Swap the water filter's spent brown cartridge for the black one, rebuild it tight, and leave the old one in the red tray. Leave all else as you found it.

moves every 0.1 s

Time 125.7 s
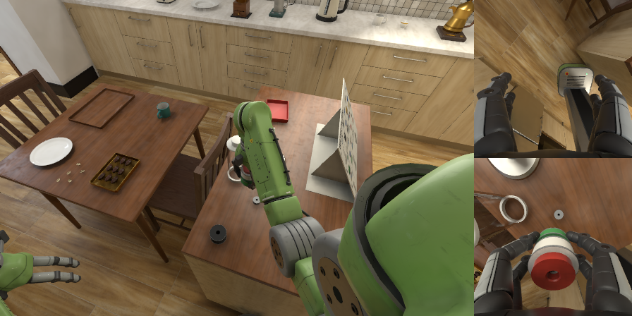C550 R509660360501600500561500420039t519473647i518528646m482527646r482473646e531616290 L388650278500600499588501547126t518574647i518426647m482426647r482574647e440613228 E472550

R474540488500511501500
R471539494500511500500e492529500 Le500499500
R468538498500510500500
R467538500500508501500
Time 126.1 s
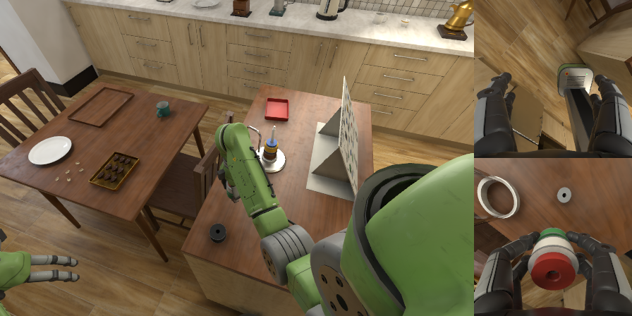C550 R497675358501600499548499412039t519473647i518528646m482527646r482473646e528626289 L388648278500600499588501547126t518574647i518426647m482426647r482574647e440611227 E472550

R471536502
R479535502
R489527501501500501500
R496520500
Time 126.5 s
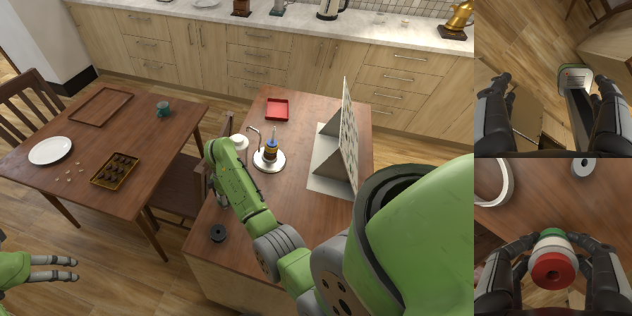C551 R489689359501600499546499411039t519473647i518528646m482527646r482473646e525631291 L388648278500600499588501547126t518574647i518426647m482426647r482574647e441611227 E472550

R500513500
R501509500
R501507500
R501506500
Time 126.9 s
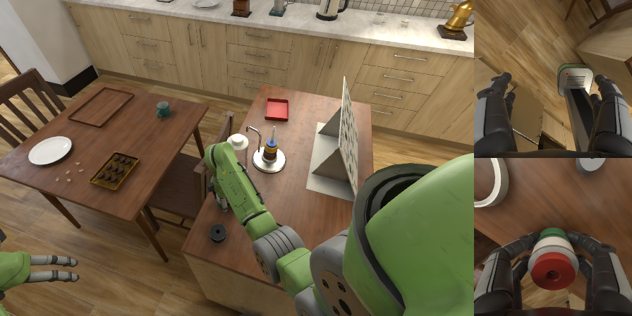C550 R489694359500600499546499411039t519473647i518528646m482527646r482473646e524632291 L388648278500600499588501547126t518574647i518426647m482426647r482574647e440611227 E472550

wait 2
R501502499t499510497i501485496m501485496r501514496
Rt500503499i500495499m500495499r500505499
Rt500499500i500501500m500501500r500499500
Rt500499500i500501500m500501500r500499500
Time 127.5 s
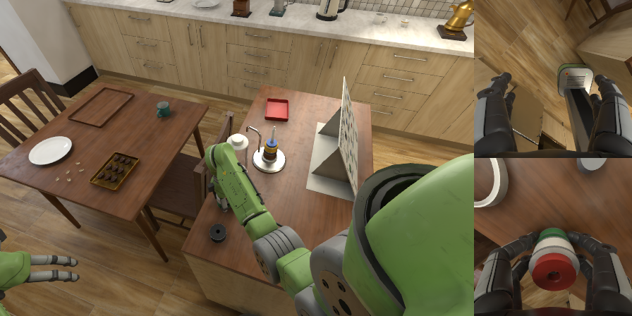C550 R489694360500600500546500411042t519472646i518529646m482529646r482472646e524633291 L388648278500600499588501547126t518574647i518426647m482426647r482574647e440611228 E472550

Rt500498500i500502500m500502500r500498500
Rt500498500i500502500m500502500r500498500
Rt500494500i500505500m500505500r500494500
Rt499493500i500508500m500507500r500492500
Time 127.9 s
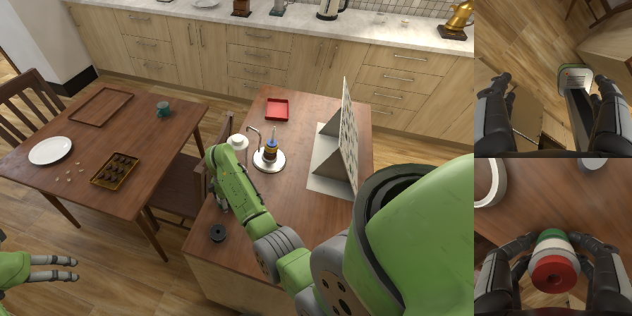C550 R489694359500600500546500411049t519467646i518533646m482532647r482468646e524633291 L388648278500600499588501547126t518574647i518426647m482426647r482574647e440611227 E472550

Ri500505500
hold
Rr500499500
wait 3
R501499500
R501500500
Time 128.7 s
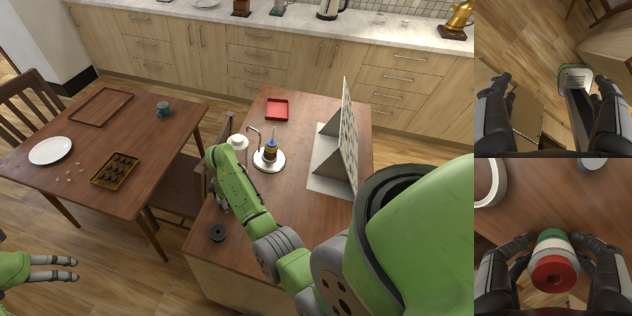C550 R489694359500600500546500411057t518463646i518537646m482537646r482463646e524633291 L388648278500600499588501547126t518574647i518426647m482426647r482574647e440611227 E472550

R501500500
hold
hold
hold
R500488499
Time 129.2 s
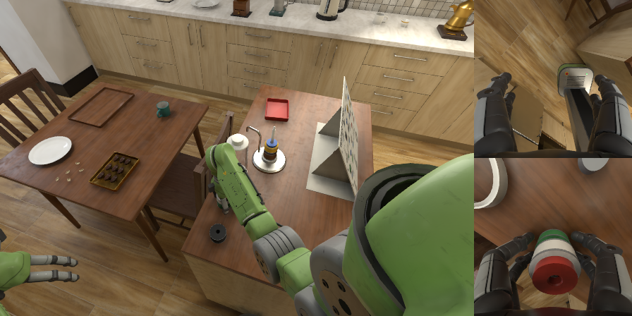C550 R489694360500600500546500411057t518463646i518537646m482537646r482463646e524633291 L388648278500600499588501547126t518574647i518426647m482426647r482574647e440611227 E472550

R500477498
R500468498
R501465498
R501464499500501500500
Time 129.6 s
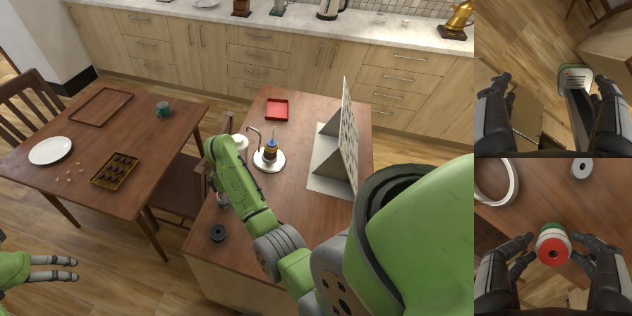C550 R489683359500600500546500411057t518463646i518537646m482537646r482463646e524630291 L388648278500600499588501547126t518574647i518426647m482426647r482574647e440611227 E472550

R502466499499504500500
R511466498498510502500
R522466498498517504500
R533469497498525507500
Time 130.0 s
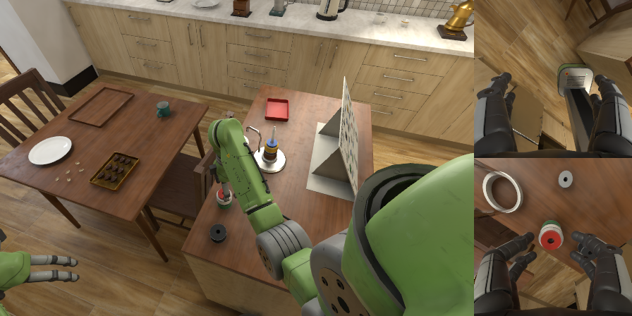C550 R493668359497600499533501406057t518463646i518537646m482537646r482463646e527625291 L388648278500600499588501547126t518574647i518426647m482426647r482574647e441611227 E472550

R539473498498530508500
R539478503498532509500e517494495
R537482510499532509500
R535487516501532509500
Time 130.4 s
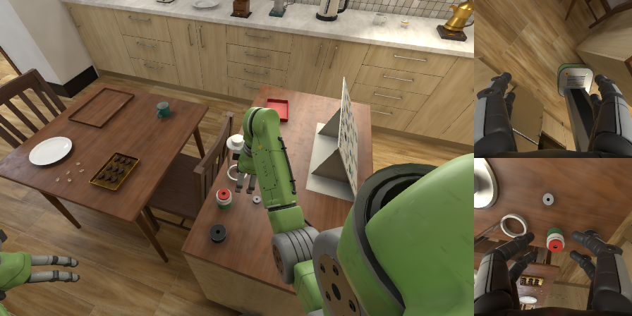C550 R508659361483599502489500401057t518463646i518537646m482537646r482463646e533624288 L388648278500600499588501547126t518574647i518426647m482426647r482574647e440612228 E472550

R532491520502531508500
R529491524503531508500
R526492525504532508500
R523494525505532507500
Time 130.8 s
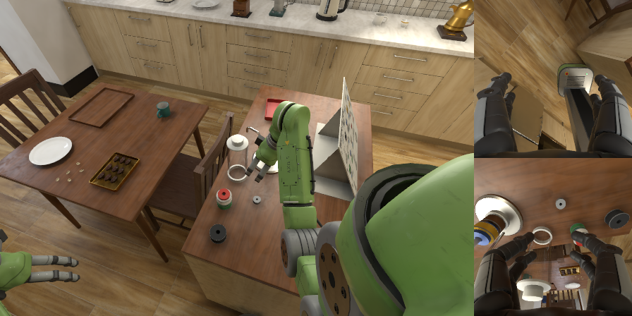C550 R520656370475596516445500416057t518463646i518537646m482537646r482463646e538629291 L388649278500600499588501547126t518574647i518426647m482426647r482574647e440612227 E472550

R522494525506531507500
R523494528508531506500
R525494532508531505500
R525495534508530504500
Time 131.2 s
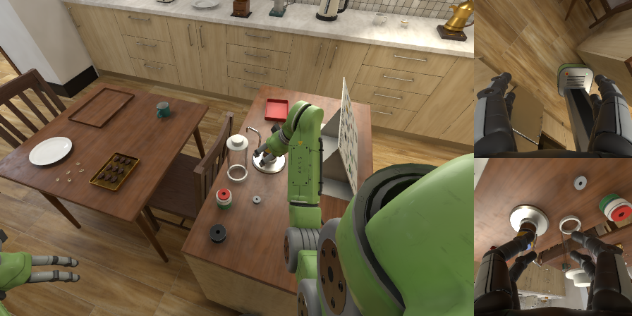C550 R530653384478591535414500449057t518463646i518537646m482537646r482463646e540633294 L388648278500600499588501547126t518574647i518426647m482426647r482574647e440612228 E472550

R524496534508526503500
R520496529506519501500
R514496520504512500500
R508497510503506500500
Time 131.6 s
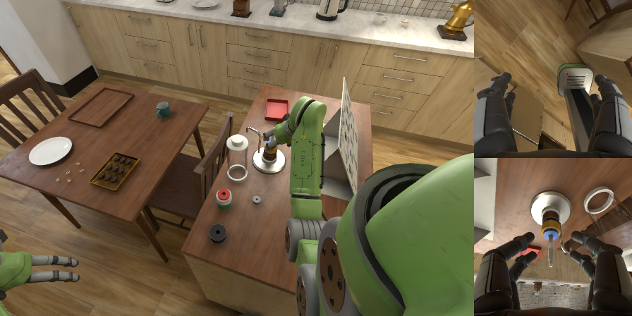C551 R538652396488587547403500475057t518463646i518537646m482537646r482463646e541633298 L388649278500600499588501547126t518574647i518426647m482426647r482574647e440612227 E472550

hold
hold
hold
hold
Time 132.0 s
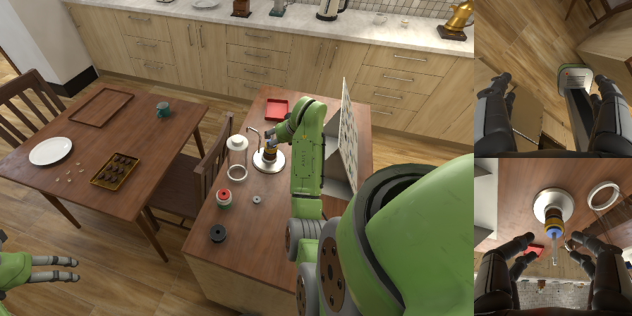C550 R539652397488586549403500477057t518463646i518537646m482537646r482463646e541633299 L388648278500600499588501547126t518574647i518426647m482426647r482574647e440612227 E472550

hold
R499499499
hold
hold
hold
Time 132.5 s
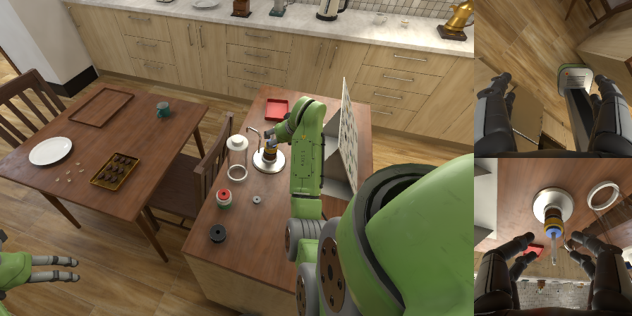C550 R539652397488586549403500477057t518463646i518537646m482537646r482463646e541633298 L388648278500600499588501547126t518574647i518426647m482426647r482574647e440612227 E472550

R498509504
R497519511
R495526516
R495530518
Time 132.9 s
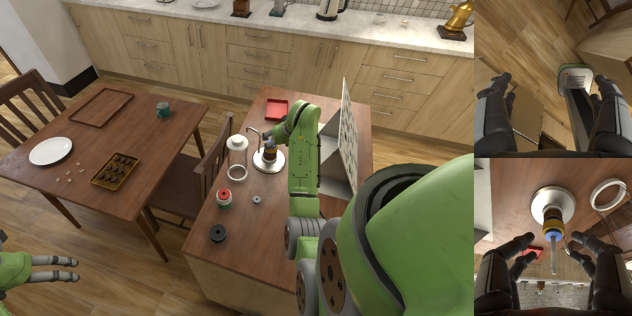C550 R537658402488587549403500477057t518463646i518537646m482537646r482463646e541634300 L388648278500600499588501547126t518574647i518426647m482426647r482574647e440612228 E472550

R496531518
R497529517
R497523513
R497518509
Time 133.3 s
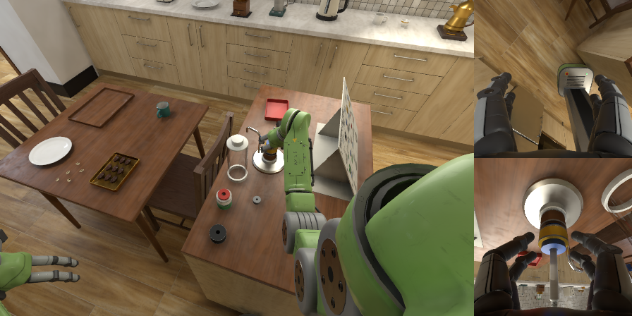C551 R536671409488587548403500477057t518463646i518537646m482537646r482463646e540634303 L388648278500600499588501547126t518574647i518426647m482426647r482574647e440612227 E472550

R498513505
R499509504
R500505501
R500501500500500500500
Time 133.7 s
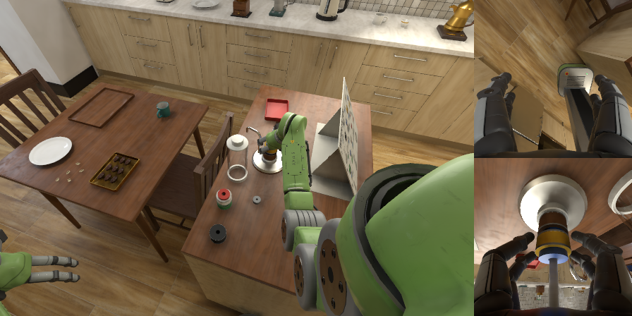C550 R535675411488587549403500477057t518463646i518537646m482537646r482463646e540634305 L388648278500600499588501547126t518574647i518426647m482426647r482574647e440612227 E472550

R500499499
hold
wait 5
R500498498t500505500i500495500m500495500r500505500
R500498497
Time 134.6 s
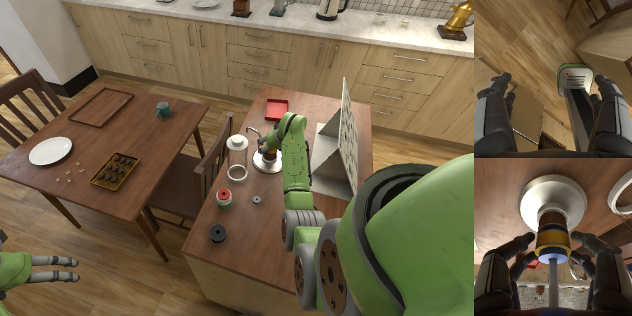C551 R535675411488587549403500477053t518466647i518535646m482535647r482465646e540634305 L388648278500600499588501547126t518574647i518426647m482426647r482574647e440612227 E472550

Rt500505500i500495500m500495500r500505500
Rt500505500i500495500m500495500r500505500
Rt500505500i500495500m500495500r500505500
Rt500505500i500495500m500499500r500505500
Rt500503499i500496499m500496499r500504499
Rt500508498i500488497m500487497r500511497
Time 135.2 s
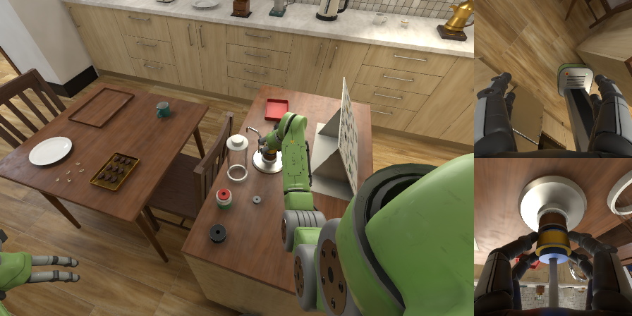C550 R535675411488587548403500477043t518471647i518530647m482531647r482470647e540634304 L388648278500600499588501547126t518574647i518426647m482426647r482574647e440612227 E472550

Rt500513496i500480494m500479494r500519494
Rt500514496i500479494m500479494r500520494
hold
Ri500481495r500519495
R500498499
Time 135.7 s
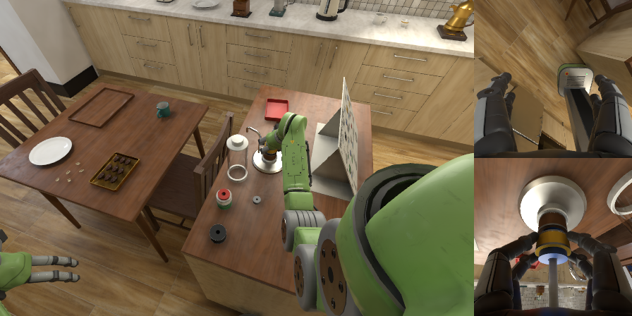C551 R535675411488587548403500477041t519472646i518528646m482529646r482471646e540634304 L388648278500600499588501547126t518574647i518426647m482426647r482574647e440612227 E472550

R500489498
R500479498
R500469498
R500464497
